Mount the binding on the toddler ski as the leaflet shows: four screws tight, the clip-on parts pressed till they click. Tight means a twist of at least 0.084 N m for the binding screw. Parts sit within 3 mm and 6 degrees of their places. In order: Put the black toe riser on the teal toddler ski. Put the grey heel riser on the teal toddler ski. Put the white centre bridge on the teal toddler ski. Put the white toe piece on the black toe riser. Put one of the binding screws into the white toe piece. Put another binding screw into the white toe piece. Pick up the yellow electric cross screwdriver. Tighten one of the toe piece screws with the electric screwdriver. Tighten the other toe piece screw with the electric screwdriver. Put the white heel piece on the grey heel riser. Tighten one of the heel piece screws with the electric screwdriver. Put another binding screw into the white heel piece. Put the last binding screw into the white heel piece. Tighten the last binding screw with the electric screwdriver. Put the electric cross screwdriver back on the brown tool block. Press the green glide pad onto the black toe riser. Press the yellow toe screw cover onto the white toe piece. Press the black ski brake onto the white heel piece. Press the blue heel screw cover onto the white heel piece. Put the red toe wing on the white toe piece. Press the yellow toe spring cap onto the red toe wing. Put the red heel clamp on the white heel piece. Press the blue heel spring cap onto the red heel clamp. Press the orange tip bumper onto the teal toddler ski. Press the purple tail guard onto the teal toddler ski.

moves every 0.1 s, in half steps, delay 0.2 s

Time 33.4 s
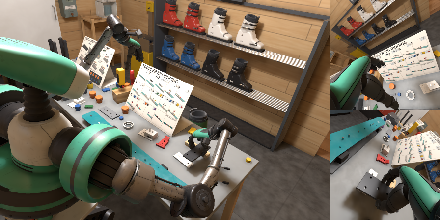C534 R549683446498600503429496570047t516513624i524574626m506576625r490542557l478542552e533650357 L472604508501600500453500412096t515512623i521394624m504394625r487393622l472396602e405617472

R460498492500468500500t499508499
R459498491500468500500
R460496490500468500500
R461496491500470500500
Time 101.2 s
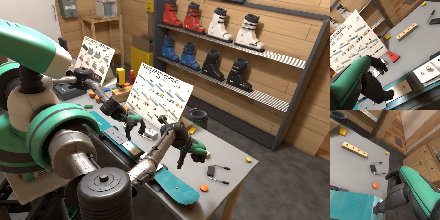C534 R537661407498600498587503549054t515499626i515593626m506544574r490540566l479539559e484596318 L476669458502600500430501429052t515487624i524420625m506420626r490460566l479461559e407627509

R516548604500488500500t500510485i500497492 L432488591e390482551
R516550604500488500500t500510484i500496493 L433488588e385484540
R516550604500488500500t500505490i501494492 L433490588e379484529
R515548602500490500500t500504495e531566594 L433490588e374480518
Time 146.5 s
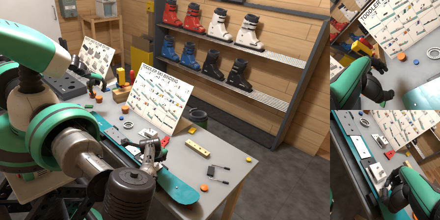C534 R500684420497600493525507597000t517540606i518560607m506544568r490541560l479540554e491599323 L416660535500600499430500429052t515487624i524420625m506420626r490460566l479461559e314610508

R500504500501500497500r500500501
R501508502501500494500
R498506501501500494500
R500504500
hold
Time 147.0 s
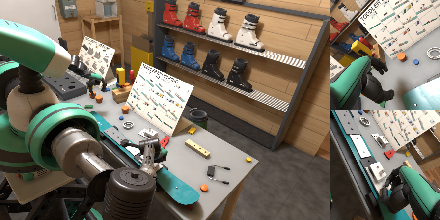C534 R500685420499600493525507597000t517540606i518560607m506544568r490541561l479540555e491600323 L416660535500600499430500429052t515487624i524420625m506420626r490460566l479461559e314610508

R500500500
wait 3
R501500502
hold
R500502500
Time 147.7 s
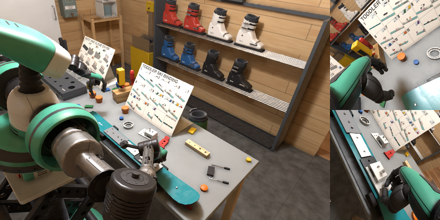C534 R500685420501600494525506597000t517540606i518560607m506544568r490541561l479540555e491600323 L416660535500600499430500429052t515487624i524420625m506420626r490460566l479461559e314610508

R500504500
R500504500
R500504500
R500506500
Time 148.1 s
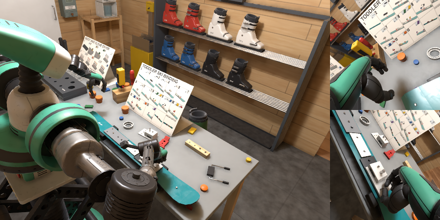C534 R500686420501600494525506597000t517540606i518560607m506544568r490541561l479540555e491601323 L416660535500600499430500429052t515487624i524420625m506420626r490460566l479461559e314610508

R500500500
hold
hold
hold
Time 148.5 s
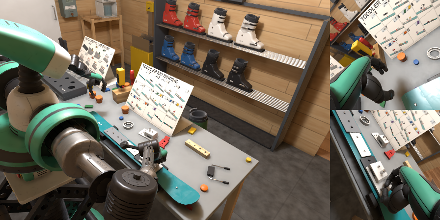C534 R500686420501600494525506597000t517540606i518560607m506544568r490541561l479540555e492601323 L416660535500600499430500429052t515487624i524420625m506420626r490460566l479461559e314610508

hold
hold
R500498500
R502496499
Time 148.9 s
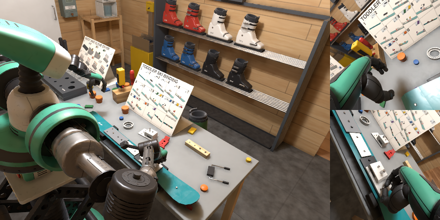C534 R500686420501600494525506597000t517540606i518560607m506544568r490541561l479540555e492601323 L416660535500600499430500429052t515487624i524420625m506420626r490460566l479461559e314610508

hold
R502498499r500500499
hold
hold
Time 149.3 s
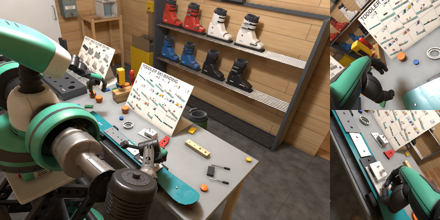C534 R501686420501600494525506597000t517541606i518560607m506544568r490541561l479540555e491600323 L416660535500600499430500429052t515487624i524420625m506420626r490460566l479461559e314610508

hold
hold
hold
R497502499
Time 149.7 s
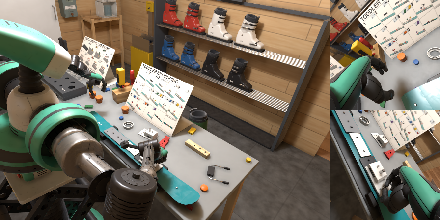C534 R501686420501600494525506597000t517541606i518560607m506544568r490541560l479540555e491600323 L416660535500600499430500429052t515487624i524420625m506420626r490460566l479461559e314610508

hold
R500504500
R500504500
R500504500i500498499
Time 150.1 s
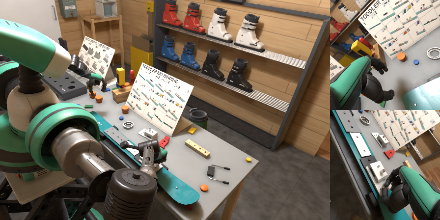C534 R500686420501600494525506597000t517541606i518560607m506544568r490541560l479540555e491600323 L416660535500600499430500429052t515487624i524420625m506420626r490460566l479461559e314610508

R500504500
R500506500
R500506500
R500504500
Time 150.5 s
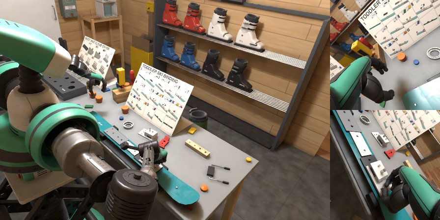C534 R501687420501600494525506597000t517540606i518560607m506544568r490541560l479540555e492601323 L416660535500600499430500429052t515487624i524420625m506420626r490460566l479461559e314610508

R500504500
R500506500
R500506500
R499506498
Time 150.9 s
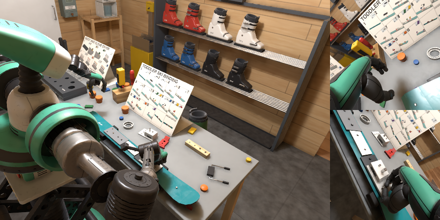C534 R501688420501600494525506597000t517540606i518560607m506544568r490541560l479540555e492602323 L416660535500600499430500429052t515487624i524420625m506420626r490460566l479461559e314610508

R499506498
R500506500
R500498500
Ri500499500
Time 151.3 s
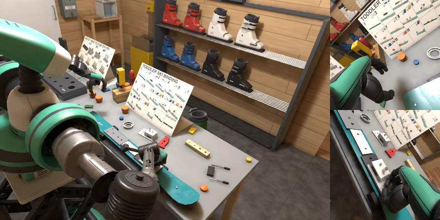C534 R501690420501600494525506597000t517541606i518560607m506544568r490541560l479540555e492602324 L416660535500600499430500429052t515487624i524420625m506420626r490460566l479461559e314610508

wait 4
R500496500i500499500
R499492498t500500499i500499500
R499476498t500499500i500501500
R500460500t500492501i499505500m500500502r500500502l500500502
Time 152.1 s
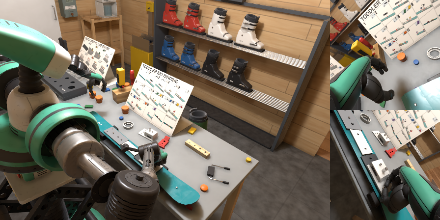C534 R501689420501600493525506597000t517541606i518560607m506544568r490541560l479540555e492602324 L416660535500600499430500429052t515487624i524420625m506420626r490460566l479461559e314610508

R500454500t500491502i499504500m500499503
R498460501t500493501i500501500m500499504r500500503
R498476501m500499503l500500502
Ri500499500m500500502r500500502
